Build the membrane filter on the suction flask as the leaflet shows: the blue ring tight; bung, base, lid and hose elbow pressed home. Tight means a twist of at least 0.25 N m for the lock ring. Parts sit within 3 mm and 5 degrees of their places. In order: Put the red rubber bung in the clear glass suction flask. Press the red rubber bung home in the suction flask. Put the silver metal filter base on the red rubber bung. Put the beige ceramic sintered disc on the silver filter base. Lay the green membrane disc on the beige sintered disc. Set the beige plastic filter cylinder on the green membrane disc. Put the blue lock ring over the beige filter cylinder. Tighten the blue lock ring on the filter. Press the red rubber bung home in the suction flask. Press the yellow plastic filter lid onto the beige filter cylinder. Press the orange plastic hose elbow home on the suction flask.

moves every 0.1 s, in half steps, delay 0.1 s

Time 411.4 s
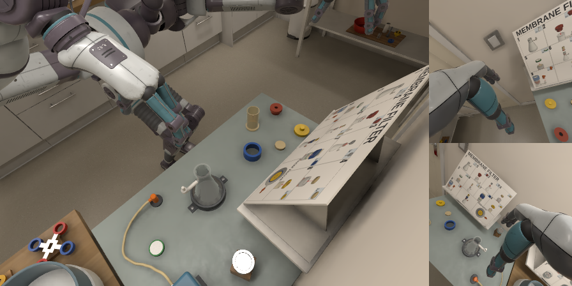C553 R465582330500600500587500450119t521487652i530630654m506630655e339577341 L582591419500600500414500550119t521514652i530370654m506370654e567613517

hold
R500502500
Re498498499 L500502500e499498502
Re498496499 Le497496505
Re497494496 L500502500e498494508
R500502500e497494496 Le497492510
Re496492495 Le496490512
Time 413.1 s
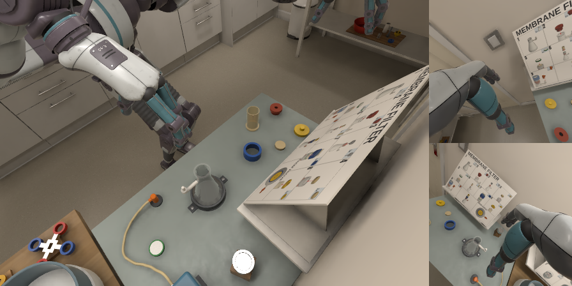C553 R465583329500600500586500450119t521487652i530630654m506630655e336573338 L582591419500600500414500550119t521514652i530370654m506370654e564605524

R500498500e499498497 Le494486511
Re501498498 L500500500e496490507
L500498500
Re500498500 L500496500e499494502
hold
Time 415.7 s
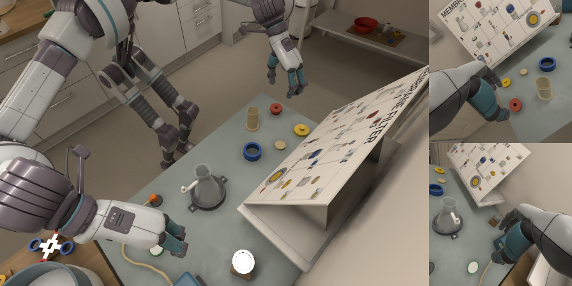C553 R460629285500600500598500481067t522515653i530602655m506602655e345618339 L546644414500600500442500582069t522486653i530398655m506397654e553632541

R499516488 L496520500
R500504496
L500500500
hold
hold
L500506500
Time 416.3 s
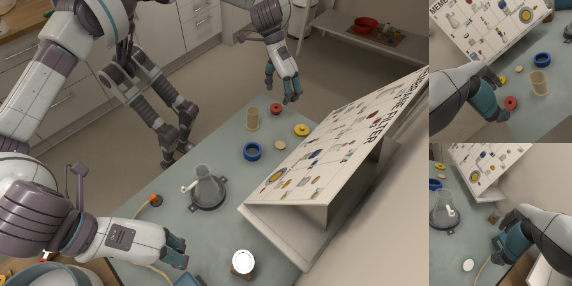C553 R460632282500600500598500482069t521513653i530603655m506603655e346619339 L545648414500600500444500583069t522487653i530398655m506397654e552633542

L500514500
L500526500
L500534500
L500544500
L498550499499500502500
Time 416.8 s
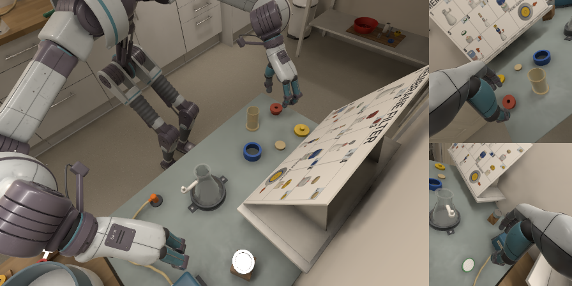C553 R460632282500600500598500482069t521513653i530603655m506603655e346619339 L545652414500600500444500583069t522487653i530398655m506397654e551636543

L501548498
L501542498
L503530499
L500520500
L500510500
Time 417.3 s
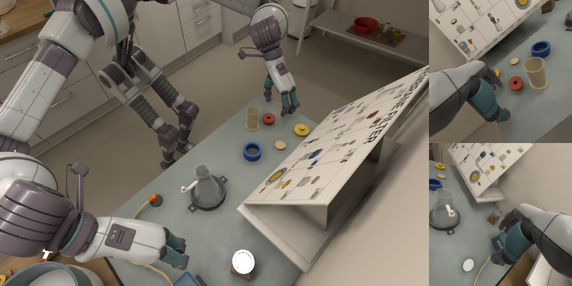C553 R460632282500600500598500482069t521513653i530603655m506603655e346619339 L545663413500600500444500583069t522487653i530398655m506397654e548641545

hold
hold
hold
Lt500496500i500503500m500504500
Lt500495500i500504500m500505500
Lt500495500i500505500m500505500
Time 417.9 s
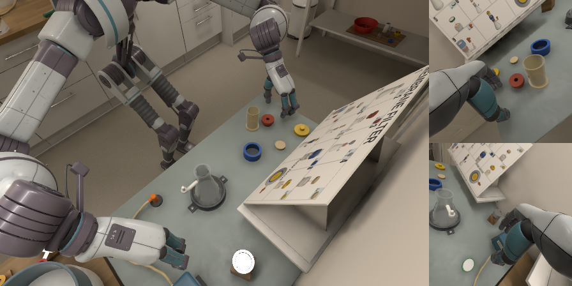C553 R460632282500600500598500482069t521513653i530603655m506603655e346619339 L545664413500600500444500583066t522485653i530399655m506399655e548642545

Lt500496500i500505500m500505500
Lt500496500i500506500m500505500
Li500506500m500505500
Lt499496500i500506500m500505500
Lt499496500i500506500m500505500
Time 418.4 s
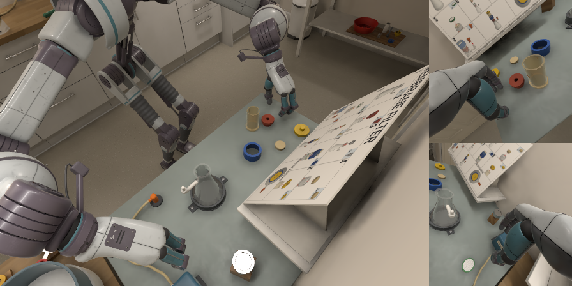C553 R460632282500600500598500482069t521513653i530603655m506603655e346619339 L545664413500600500444500583050t522478653i530409655m506408654e548642545

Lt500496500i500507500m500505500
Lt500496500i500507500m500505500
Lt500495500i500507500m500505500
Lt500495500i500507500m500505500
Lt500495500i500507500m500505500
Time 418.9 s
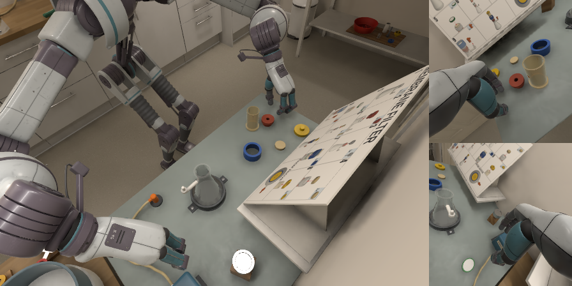C553 R460632282500600500598500482069t521513653i530603655m506603655e346619339 L545664413500600500444500583035t521472653i530419655m506415655e548642545

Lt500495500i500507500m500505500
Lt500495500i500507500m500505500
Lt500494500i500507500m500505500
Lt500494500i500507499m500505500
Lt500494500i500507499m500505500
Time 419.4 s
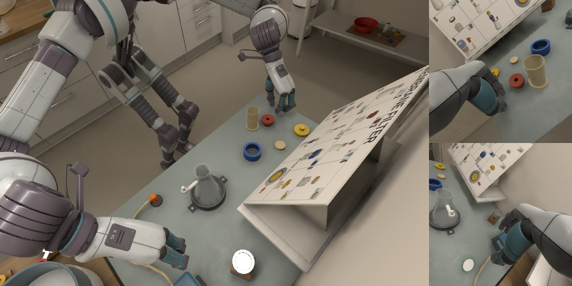C553 R460632282500600500598500482069t521513653i530603655m506603655e346619339 L545664413500600500444500583015t522463654i530431655m506424655e548642545

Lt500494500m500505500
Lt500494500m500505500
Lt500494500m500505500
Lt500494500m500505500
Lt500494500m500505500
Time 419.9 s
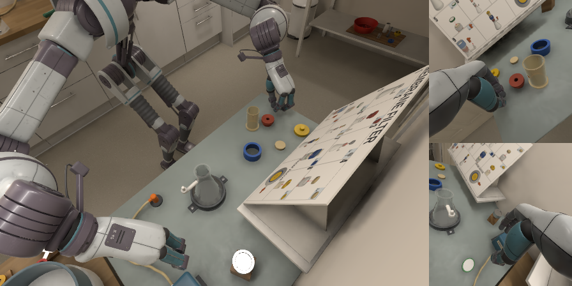C553 R460632282500600500598500482069t521513653i530603655m506603655e346619339 L545664413500600500444500583000t522454654i530436654m506432655e548642545

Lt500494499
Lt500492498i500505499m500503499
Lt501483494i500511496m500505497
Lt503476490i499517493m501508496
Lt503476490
